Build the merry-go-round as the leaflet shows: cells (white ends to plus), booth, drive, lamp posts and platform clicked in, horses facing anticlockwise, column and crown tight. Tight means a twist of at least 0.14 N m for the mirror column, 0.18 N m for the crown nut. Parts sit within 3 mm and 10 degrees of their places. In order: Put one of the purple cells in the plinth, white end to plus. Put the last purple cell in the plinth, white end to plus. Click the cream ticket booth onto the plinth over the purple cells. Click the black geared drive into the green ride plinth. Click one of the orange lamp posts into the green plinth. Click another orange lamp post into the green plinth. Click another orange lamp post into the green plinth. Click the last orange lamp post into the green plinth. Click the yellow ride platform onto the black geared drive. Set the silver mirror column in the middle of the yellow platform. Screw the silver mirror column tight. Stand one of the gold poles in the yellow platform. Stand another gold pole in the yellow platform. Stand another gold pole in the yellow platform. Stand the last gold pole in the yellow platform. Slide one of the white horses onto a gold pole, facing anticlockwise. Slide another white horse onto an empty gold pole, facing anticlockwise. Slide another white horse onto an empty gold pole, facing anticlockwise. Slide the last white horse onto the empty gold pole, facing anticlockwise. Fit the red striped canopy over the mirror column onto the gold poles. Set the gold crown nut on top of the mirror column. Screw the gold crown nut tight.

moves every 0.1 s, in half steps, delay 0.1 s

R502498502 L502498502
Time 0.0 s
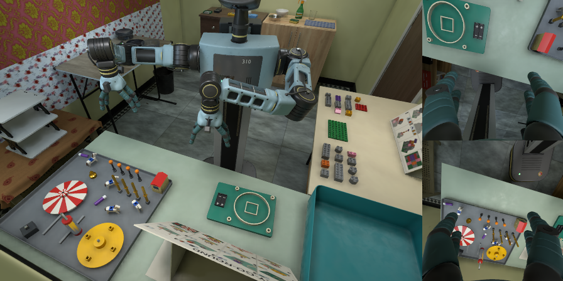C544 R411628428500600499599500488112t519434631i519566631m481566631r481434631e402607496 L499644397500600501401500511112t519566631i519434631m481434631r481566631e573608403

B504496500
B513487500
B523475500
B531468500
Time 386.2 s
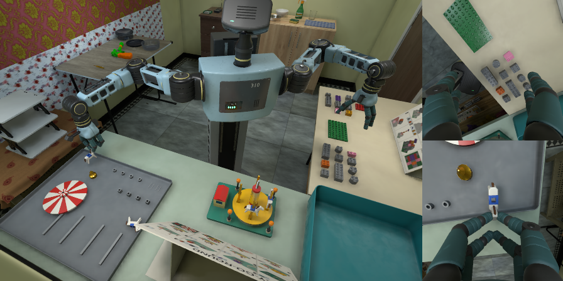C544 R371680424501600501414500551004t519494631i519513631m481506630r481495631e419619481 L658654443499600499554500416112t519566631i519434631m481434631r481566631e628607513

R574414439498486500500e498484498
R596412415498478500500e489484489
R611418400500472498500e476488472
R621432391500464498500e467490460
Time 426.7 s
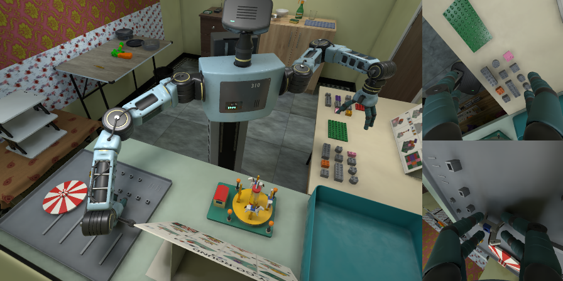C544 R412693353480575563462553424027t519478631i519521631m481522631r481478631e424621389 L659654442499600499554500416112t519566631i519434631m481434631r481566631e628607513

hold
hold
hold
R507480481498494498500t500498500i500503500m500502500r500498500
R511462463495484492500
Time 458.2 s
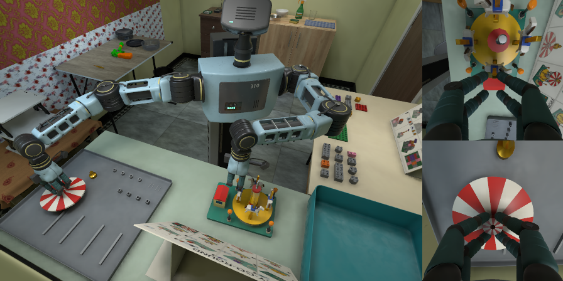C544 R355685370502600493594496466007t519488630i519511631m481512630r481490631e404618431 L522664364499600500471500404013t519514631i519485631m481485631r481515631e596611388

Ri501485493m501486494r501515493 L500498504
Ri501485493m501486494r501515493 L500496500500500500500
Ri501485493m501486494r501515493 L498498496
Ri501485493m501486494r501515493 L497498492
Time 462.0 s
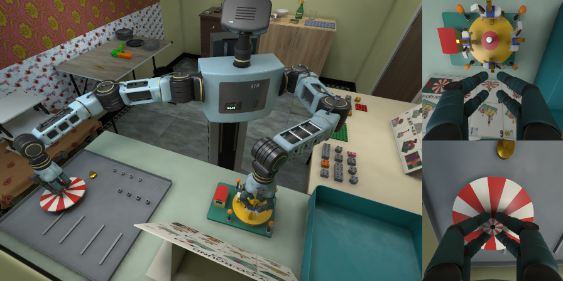C544 R355685370502600493594496466007t519488630i519511631m481512630r481490631e404618431 L536658338500600500596500471013t519514631i519485631m481485631r481515631e595608389

Ri501485493m501486494r501515493
Ri501485493m501486494r501515493
Ri501485493m501486494r501515493
Ri501485493m501486494r501515493
Ri501485493m501486494r501515493
Ri501485493m501486494r501515493
Ri501485493m501486494r501515493 L500502502
Ri501485493m501486494r501515493 L500506502
Ri501485493m501486494r501515493 L500510502
Ri501485493m501486494r501515493 L500512502498498500500
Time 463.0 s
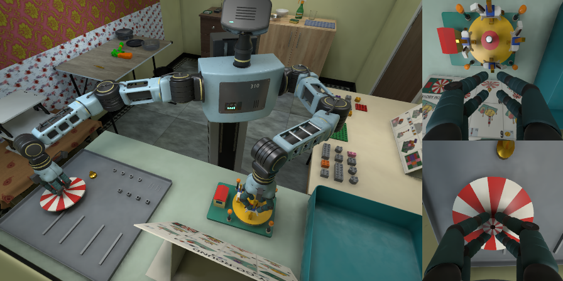C544 R355685370502600493594496466007t519488630i519511631m481512630r481490631e404618431 L535659338500600500595500470013t519514631i519485631m481485631r481515631e594608389

Ri501485493m501486494r501515493 L500514502
Ri501485493m501486494r501515493 L500514502
Ri501485493m501486494r501515493 L500514504
Ri501485493m501486494r501515493 L500514504
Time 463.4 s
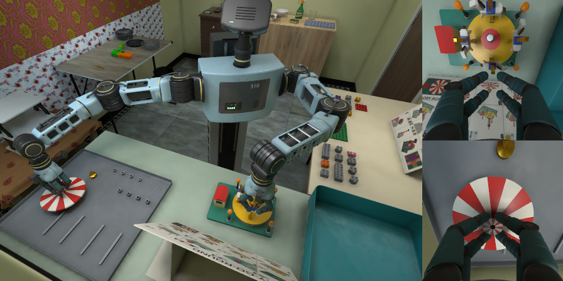C544 R355685370502600493594496466007t519488630i519511631m481512630r481490631e404618431 L535661338500600499596500471013t519514631i519485631m481485631r481515631e594609389

Ri501485493m501486494r501515493 L500514504
Ri501485493m501486494r501515493 L500512504
Ri501485493m501486494r501515493 L498508504
Ri501485493m501486494r501515493 L494504504
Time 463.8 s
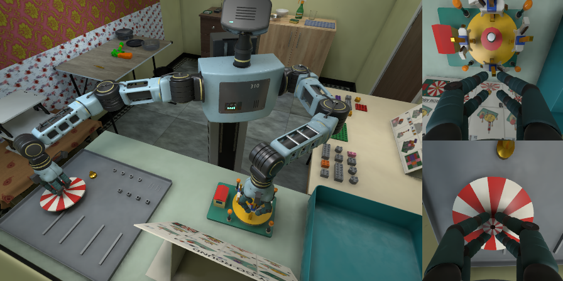C544 R355685370502600493594496466007t519488630i519511631m481512630r481490631e404618431 L535664338500600499596500471013t519514631i519485631m481485631r481515631e594610388

Ri501485493m501486494r501515493 L492502505
Ri501485493m501486494r501515493 L490500505
Ri501485493m501486494r501515493 L492500505
Ri501485493m501486494r501515493 L494498504
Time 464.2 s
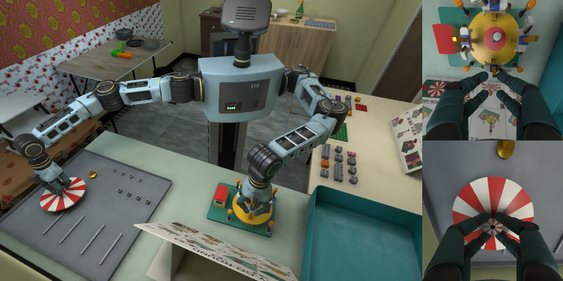C544 R355685370502600493594496466007t519488630i519511631m481512630r481490631e404618431 L534664338500600499596500471013t519514631i519485631m481485631r481515631e593610388

Ri501485493m501486494r501515493 L496498504
Ri501485493m501486494r501515493 L498498504
Ri501485493m501486494r501515493
Ri501485493m501486494r501515493 L500500504
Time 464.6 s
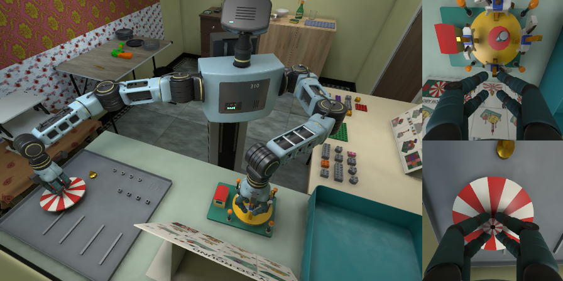C544 R355685370502600493594496466007t519488630i519511631m481512630r481490631e404618431 L532664339500600499596500471013t519514631i519485631m481485631r481515631e593610388

Ri501485493m501486494r501515493
Ri501485493m501486494r501515493
Ri502485493m501486494r501515493
Ri502485493m501486494r502515493
Ri502485493m502486494r502515493
Ri502485493m502486494r502515493
Ri502485493m502486494r502515493
Ri502485493m502486494r502515493
Ri502485493m502486494r502515493
Ri502485493m502486494r502515493 L506496502
Ri502485493m502486494r502515493 L508496501500502500500
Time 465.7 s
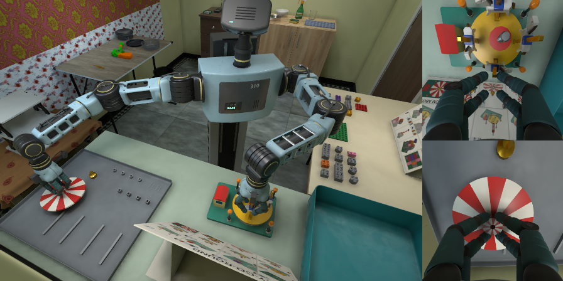C544 R355685370502600493594496466007t519488630i519511631m481512630r481490631e404618431 L532664339500600499596500471013t519514631i519485631m481485631r481515631e592610388

Ri502485493m502486494r502515493 L510498499
Ri502485493m502486494r502515493 L512500499
Rt499509496i502485493m502486494r502515493 L512500497
Ri502485493m502486494r502515493 L512500499
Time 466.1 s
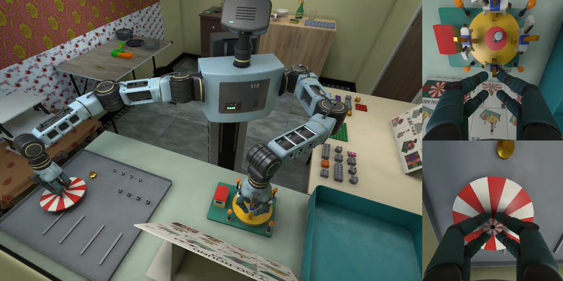C544 R355685370502600493594496466007t519488630i519511631m481512630r481490631e404618431 L534664338500600499595500470013t519514631i519485631m481485631r481515631e593610388

Ri502485493m502486494r502515493
Ri502485493m502486494r502515493 L508494501
Ri502485493m502486494r502515493 L506488502
Ri502485493m502486494r502515493 L504478502
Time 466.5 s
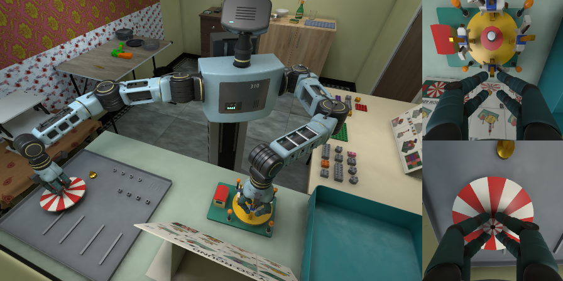C544 R355685370502600493594496466007t519488630i519511631m481512630r481490631e404618431 L535664338500600499595500470013t519514631i519485631m481485631r481515631e594610388

Ri502485493m502486494r502515493 L502472502
Ri502485493m502486494r502515493 L502470502
Ri502485493m502486494r502515493 L502472502
Ri502485493m502486494r502515493 L502478502
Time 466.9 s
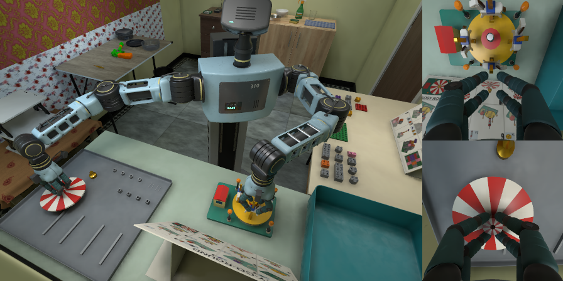C544 R355685370502600493594496466007t519488630i519511631m481512630r481490631e404618431 L535660338500600499595500470013t519514631i519485631m481485631r481515631e594609388

Ri502485493m502486494r502515493
Ri502485493m502486494r502515493
Ri502485493m502486494r502515493 L502498504
Ri502485493m502486494r502515493
Ri502485493m502486494r502515493
Ri502485493m502486494r502515493
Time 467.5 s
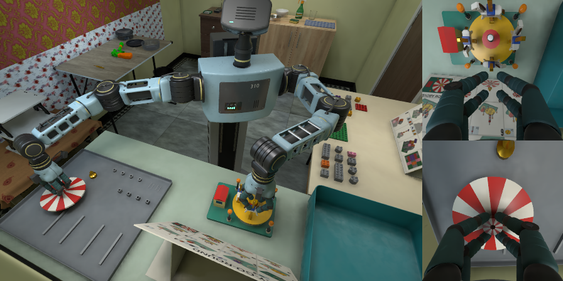C544 R355685370502600493594496466007t519488630i519511631m481512630r481490631e404618431 L535658338500600499595500470013t519514631i519485631m481485631r481515631e594607389

Ri502485493m502486494r502515493
Ri502485493m502486494r502515493
Ri502485493m502486494r502515493
R502494502i502485493m502486494r502515493 L504500502t500505500i500496500m500496500r500504500
R508476501i502485493m502486494r502515493 L524498498500494500500t500516500i500484500m500484500r500516500
R516450501i502485493m502486494r502515493 L548498495500490500500t500527500i500472500m500472500r500528500
R542422499i502485493m502486494r502515493 L570498493500484500500t500535500i500464500m500464500r500536500
R570402497i502485493m502486494r502515493 L584498492500482500500t500538499i500461499m500461499r500539499
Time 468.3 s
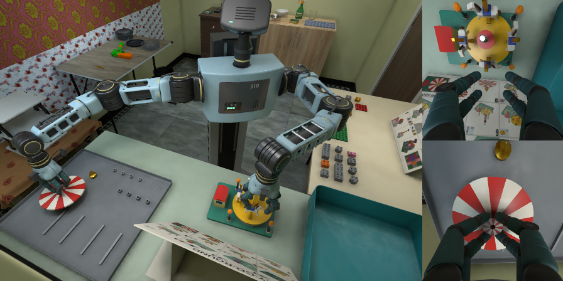C544 R356681370502600493594496466007t519488630i519511631m481512630r481490631e404618432 L539658337500600499596500473050t519534632i519468632m481468632r481532632e596607389

R596400497i502485493m502486494r502515493 L594498493500480500500i500472499m500472499r500528499
R612406496502500500500i502485493m502486494r502515493 L602500493500478500500t500514499
R622414493t499508497i502485493m502486494r502515493 L608498496500476500500i500493499m500493499r500507499
R628418489i502485493m502486494r502515493e503506520 L614498502502474500500
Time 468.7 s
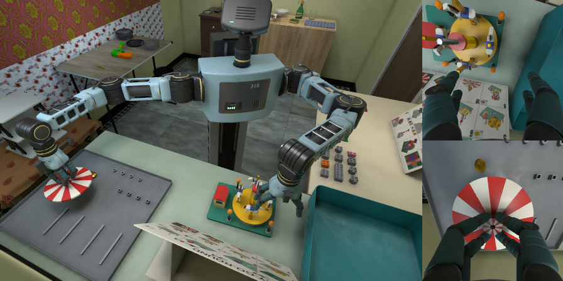C544 R371666369501600493594497465007t519488630i519511631m481512630r481490631e404619440 L554658336500600499599500485112t519566631i519435631m481435631r481565631e607608391

R633426486502500500500i502485493m502486494r502515493e500504504 L621498505502472500500
R637436486i502485494m502486494r502515493e500502496 L625500509502472500500
R641448488i502485494m502486494r502515493e499502490 L627502511500472500500
R643456486502500498500i502485494m502486494r502515493 L629500515500470498500
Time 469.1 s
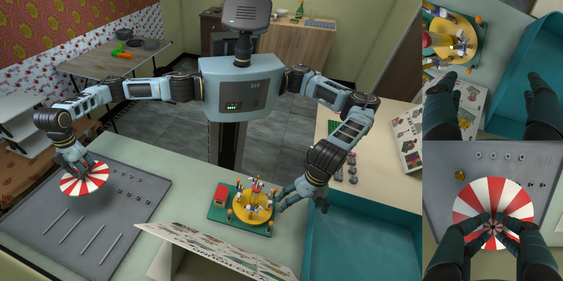C544 R391654367500600493594498465007t519488630i519511631m481512630r481490631e404620444 L573658337500600500600500500112t519566631i519434631m481434631r481566631e620608396

R647462485i502485493m502486494r502515493 L630502525500468498500
R647468485504500498500i502486493m502486494r502515493 L629502537500468498500
R649468487i502486493m502486494r502515493 L630502547500466500500
R652468489i502486493m502486494r502515493 L630500555502466500500
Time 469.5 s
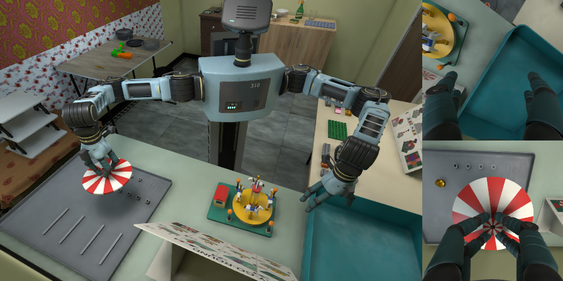C544 R417648365499600495594499465006t519488630i519511631m481512630r481490631e404618438 L597658342500600499598500519112t519566631i519434631m481434631r481566631e637609408

R654468491502498498500i502486493m502486494r502515493 L631500559502466500500
R656472493i502486494m502486494r502515493 L629502563502466500500
R656476491504500498500i502486494m502486494r502515493 L625502567502464500500
R652478489i502486494m502486494r502515493 L620500574502464500500
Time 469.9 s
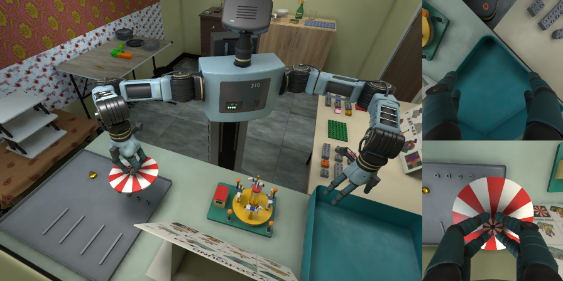C544 R442643363499600495594499465006t519488630i519511631m481512630r481490631e404614427 L617659352500600499593500538112t519566631i519434631m481434631r481566631e648610423

R650478489i502486494m502486494r502515493 L614500580502464500500
R648476491i502486494m502486494r502515493 L610502584502464500500
R648478493502498498500i502486494m502486494r502515493e546454390 L605500591502464498500
R648482493i502486494m502486494r502515493 L601498595502462498500
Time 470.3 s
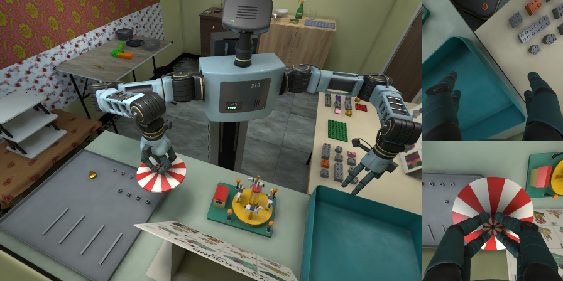C544 R462640362499600497594500465006t519488630i519511631m481512630r481490631e408610414 L633659364500600499584500554112t519566631i519434631m481434631r481566631e654611435

R648486491502500500500i502486494m502486494r502515493 L593498600500462498500
R650486489i502486494m502486494r502515493 L585498600500464500500
R651490487502500498500i502486494m502486494r502515493 L576498603502464500500
R653496485502500498500i502486494m502486494r502515493 L568496607502464500500
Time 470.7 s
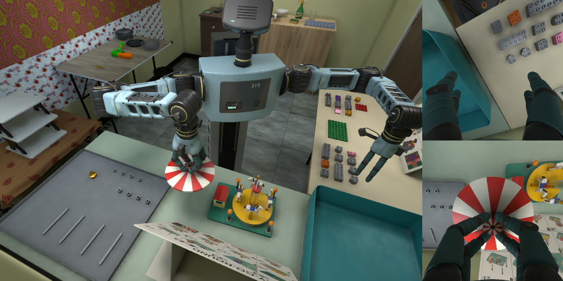C544 R486637360498600498594501465006t519488630i519510631m481512630r481490631e418602397 L648659380501600499571500570112t519566631i519434631m481434631r481566631e658612454

R654502489i502486494m502486494r502515493e616466410 L558496608502464500500
R656504493502500498500i502486494m502486494r502515493e623466421 L548498609502464500500
R656502493i502486494m502486494r502515493 L538500606502466500500
R656502489i502486494m502486494r502515493 L529498602502466500500e471516594
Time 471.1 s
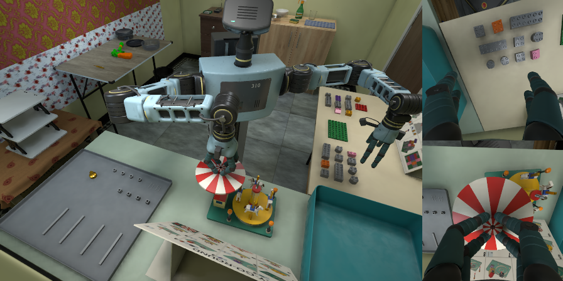C544 R511637359498600499594502465006t519488630i519510631m481512630r481490631e437596381 L657659397501600499556500583112t519566631i519434631m481434631r481566631e656614472

R647506487i502486494m502486494r502515493 L521498599502468500500e470516584
R634510490i502486494m502486494r502515493 L515498597502468500500e464520585
R596516495i502486494m502486494r502515493 L513500595502470502500e461514577
R558522500i502486494m502486494r502515493 L509500594500470502500e455502577
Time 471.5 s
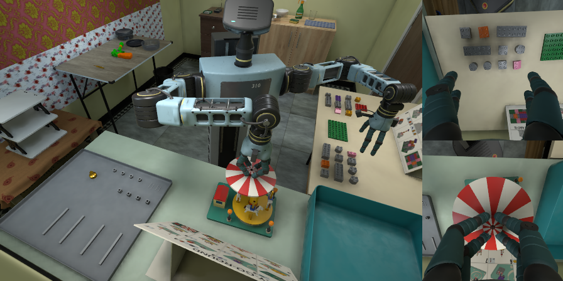C544 R534638357498600500594502465006t519488630i519510631m481512630r481490631e458593373 L661659414501600500540500592112t519566631i519434631m481434631r481566631e651616487

R526526502i502486494m502486494r502515493 L506500590502472502500e453488578
R510528503500500498500i502486494m502486494r502515493 L502498586502472500500e451488570
R504522504i502486494m502486494r502515493 L500496580502474500500
R502514502i502486494m502486494r502515493 L497496574502476500500
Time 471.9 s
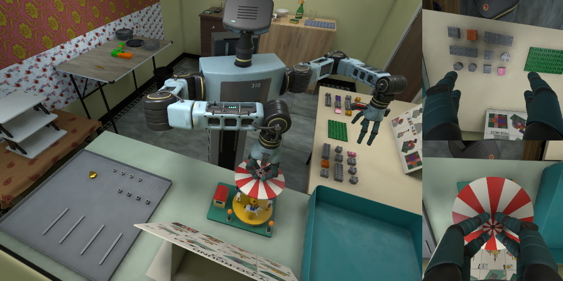C544 R539642357498600499594501465006t519488630i519510631m481512630r481490631e465594372 L662659428500600500525500597112t519566631i519434631m481434631r481566631e643616500

Ri502486494m502486494r502515493 L497498568500478500500
R498500502i502486494m502486494r502515493 L494498563500478500500
R496498502i502486494m502486494r502515493 L492498557500480500500
Ri502486494m502486494r502515493 L490498551502482500500e464508529
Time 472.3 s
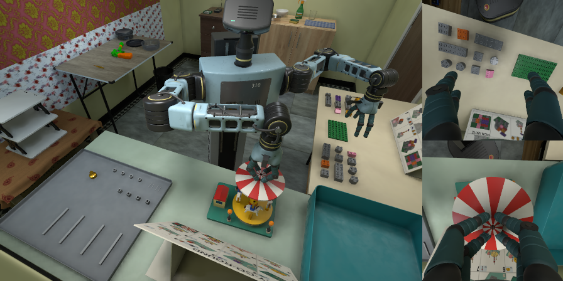C544 R540644357498600500594501465006t519488630i519510631m481512630r481490631e466595372 L661659439500600500512500599112t519566631i519434631m481434631r481566631e634616508

Ri502486494m502486494r502515493 L492498535502488500500
Ri502486494m502486494r502515493 L495498520
Ri502486494m502486494r502515493
Ri502486494m502486494r502515493
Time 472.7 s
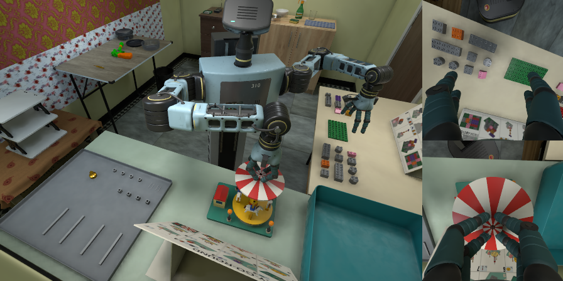C544 R540644357499600499594501465006t519488630i519510631m481512630r481490631e465595372 L660659444501600500506500600112t519566631i519434631m481434631r481566631e629617513

Ri502486494m502486494r502515493
Ri502486494m502486494r502515493
Ri502486494m502486494r502515493
Ri502486494m502486494r502515493
R494500502i502486494m502486494r502515493 L494498500
Ri502486494m502486494r502515493
Ri502486494m502486494r502515493
Ri502486493m502486494r502515493
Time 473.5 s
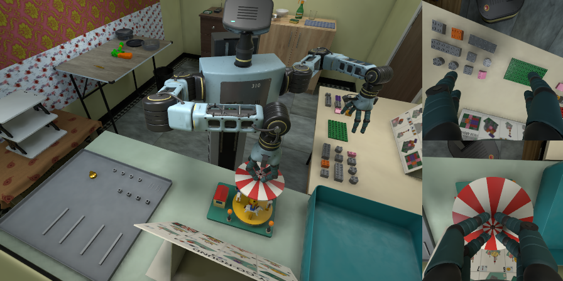C544 R539644357499600499594501465006t519488630i519510631m481512630r481490631e465595372 L660659444500600501506499600112t519566631i519434631m481434631r481566631e629617513

Ri502486493m502486494r502515493
R498498502i502486494m502486494r502515493
Ri502486494m502486494r502515493
Ri502487494m502486494r502515493
R496500500i502486494m502486494r502515493
Ri502486494m502486494r502515493
R496502500i502486494m502486494r502515493
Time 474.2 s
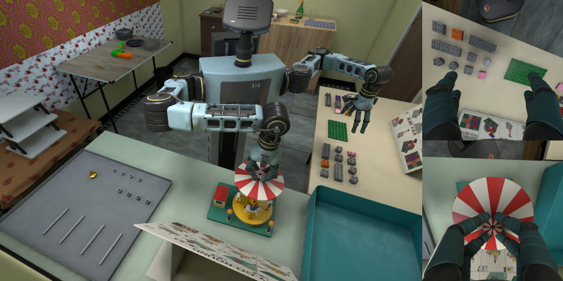C544 R539644357499600499594501465006t519488630i519510631m481512630r481490631e465595372 L660659444500600501506499600112t519566631i519434631m481434631r481566631e629617513

R496504502i502486494m502486494r502515493
R496506502i502486493m502486494r502515493
R496508502i502486493m502486494r502515493
R498508502i502486494m502486494r502515493
